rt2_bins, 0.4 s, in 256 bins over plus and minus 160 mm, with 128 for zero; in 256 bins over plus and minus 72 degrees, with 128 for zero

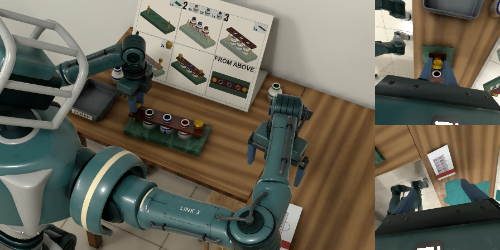R 361 -448 242, 0 0 -100, 0 -100 0, 110. L 472 28 91, -1 0 -100, 100 2 -1, 26. Base. Camera -505 -719 1412, 56 33 -76, 53 -85 2

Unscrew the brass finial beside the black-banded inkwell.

0 128 128 128 128 128 128 0 128 128 129 128 128 128 202 128 128 128
